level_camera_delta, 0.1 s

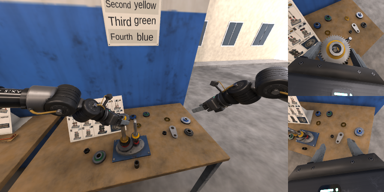R 312 334 442, -37 76 53, 82 0 58, 70. L -129 381 405, 43 72 55, 79 0 -62, 90. Base. Head -11 30. Camera 1449, 0 50 87, 100 0 0

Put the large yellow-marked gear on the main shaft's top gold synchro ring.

R501500500500500500500 L500509499500500500481 B500500500
